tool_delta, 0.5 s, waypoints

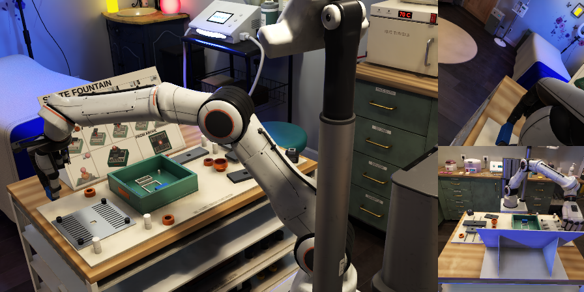R -497 666 1158, -1 100 2, -63 -2 77, 18, tips 21 39 176, 22 95 178, 9 61 91, -14 58 82, -30 59 74. Base. Camera 740, -2 43 90, 100 5 0

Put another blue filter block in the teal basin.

R480498473501503479485t501513497i502486497m500502498r500502498l500501499
